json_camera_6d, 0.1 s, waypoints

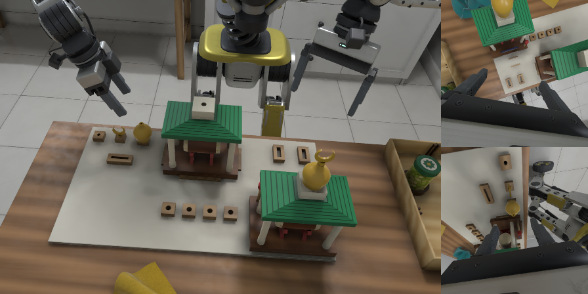R -225 -109 802, 34 60 73, -6 -76 65, 66. L 202 -98 686, -24 82 52, -84 -44 31, 110. Base. Camera 701, 6 -65 -76
{"right": {"position": [-0.225, -0.109, 0.802], "rotation": [-0.939, 0.261, 0.226, -0.055, -0.760, 0.648], "gripper": 0.066}, "left": {"position": [0.202, -0.098, 0.686], "rotation": [-0.479, 0.360, -0.800, -0.843, -0.441, 0.306], "gripper": 0.110}, "base": [0.000, 0.000, 0.000]}

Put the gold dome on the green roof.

{"right": {"position": [-0.221, -0.079, 0.834], "rotation": [-0.929, 0.216, 0.301, 0.036, -0.756, 0.653], "gripper": 0.066}, "left": {"position": [0.202, -0.098, 0.686], "rotation": [-0.472, 0.363, -0.803, -0.848, -0.434, 0.303], "gripper": 0.110}, "base": [0.000, 0.000, 0.000]}
